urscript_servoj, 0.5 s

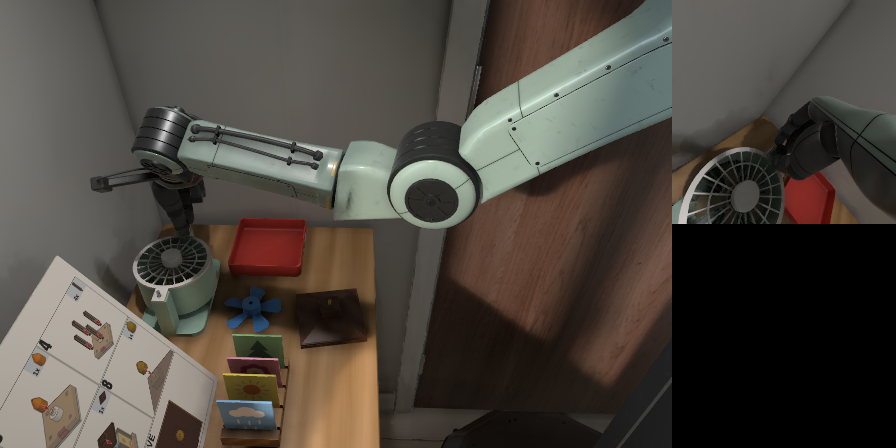R joints 12 41 54 -32 -77 62, 764 -243 863, 0 0 -100, 31 -95 0, 15, tips 20 39 149, 31 74 150, 8 71 150, -14 49 72. Torso joints 661. Base. Camera 468 411 1426, 3 -76 -65, -100 -4 0
servoj([0.2077, 0.7222, 0.9506, -0.5613, -1.3487, 1.0824])
rq_move(223)
set_thumb([0.020, 0.039, 0.149])
set_index([0.031, 0.074, 0.150])
set_middle([0.008, 0.071, 0.150])
set_ring([-0.014, 0.049, 0.072])
set_torso([0.661])
set_base([0.000, 0.000, 0.0000])

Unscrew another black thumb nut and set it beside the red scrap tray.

servoj([0.2828, 0.6135, 1.1488, -0.3193, -1.2014, 0.5544])
rq_move(255)
set_thumb([0.020, 0.045, 0.147])
set_index([0.030, 0.071, 0.149])
set_middle([0.008, 0.068, 0.148])
set_ring([-0.014, 0.050, 0.069])
set_base([0.000, 0.000, 0.0005])
